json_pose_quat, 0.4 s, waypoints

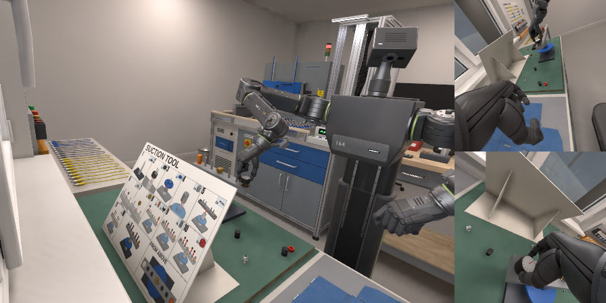R 501 -197 981, -1 2 -100, 92 -39 -2, 15, tips 12 21 104, 13 59 105, 6 37 56, -8 34 50, -18 33 45. L 441 210 983, -21 -15 -97, -57 82 0, 17, tips 14 -19 90, 14 -60 92, 5 -37 62, -8 -34 55, -18 -33 50. Base. Camera 1056 289 1273, -66 -70 -27, -74 67 8
{"right": {"position": [0.501, -0.197, 0.981], "rotation": [0.010, -0.835, -0.550, -0.001], "gripper": 0.015, "thumb": [0.012, 0.021, 0.104], "index": [0.013, 0.059, 0.105], "middle": [0.006, 0.037, 0.056], "ring": [-0.008, 0.034, 0.050], "little": [-0.018, 0.033, 0.045]}, "left": {"position": [0.441, 0.210, 0.983], "rotation": [0.126, 0.298, -0.945, 0.041], "gripper": 0.017, "thumb": [0.014, -0.019, 0.090], "index": [0.014, -0.060, 0.092], "middle": [0.005, -0.037, 0.062], "ring": [-0.008, -0.034, 0.055], "little": [-0.018, -0.033, 0.050]}, "base": [0.000, 0.000, 0.000]}

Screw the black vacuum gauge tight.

{"right": {"position": [0.500, -0.197, 0.983], "rotation": [0.000, -0.899, -0.438, 0.000], "gripper": 0.000, "thumb": [0.014, 0.034, 0.101], "index": [0.015, 0.043, 0.101], "middle": [0.006, 0.037, 0.054], "ring": [-0.008, 0.034, 0.048], "little": [-0.018, 0.034, 0.043]}, "left": {"position": [0.441, 0.211, 0.982], "thumb": [0.013, -0.019, 0.091]}}
